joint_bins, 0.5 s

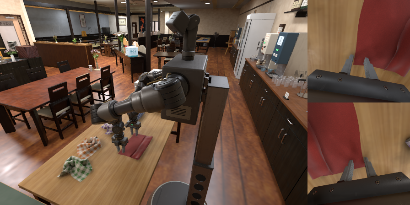R joints 67 12 -118 80 -55 -17 70, 448 -122 17, 0 0 -100, 100 -3 0, 31. L joints 68 6 -120 76 -54 -14 69, 454 87 17, 0 0 -100, -100 3 0, 32. Torso joints 914. Base. Camera -57 804 841, 30 -84 -45, -94 -34 0

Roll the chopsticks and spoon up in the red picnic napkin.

126 127 128 125 129 128 126 53 125 127 127 125 129 128 126 52 128 128 128 128
